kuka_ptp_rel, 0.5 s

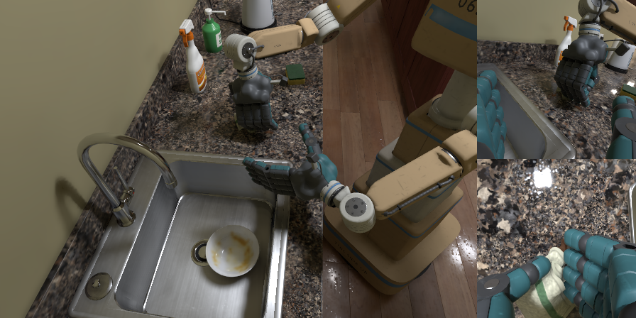R joints 25 31 78 -137 109 148, 501 -365 909, -12 21 -97, 81 59 3, 17, tips 0 -22 178, 43 21 182, 14 21 182, -14 21 182, -43 21 182. L joints 48 -4 24 92 -74 -6, 594 -168 990, 0 -99 -11, -97 -2 23, 156, tips 0 97 180, 43 -93 183, 14 -93 183, -14 -93 183, -43 -93 183. Torso joints 640. Camera 974 258 1650, -32 -56 -77, -81 58 -8

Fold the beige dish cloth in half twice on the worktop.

R: PTP_REL {A1 0.58, A2 0.76, A3 2.88, A4 1.52, A5 2.66, A6 2.33}
R: GRIP(44.0)
R: SET_thumb({thumb_x 0.0, thumb_y -12.6, thumb_z 1.9})
R: SET_index({index_x 0.0, index_y 14.4, index_z 0.7})
R: SET_middle({middle_x 0.0, middle_y 14.4, middle_z 0.7})
R: SET_ring({ring_x 0.0, ring_y 14.4, ring_z 0.7})
R: SET_little({little_x 0.0, little_y 14.4, little_z 0.7})
L: PTP_REL {A1 -0.14, A2 0.02, A3 0.24, A4 -0.05, A5 -0.04, A6 0.09}
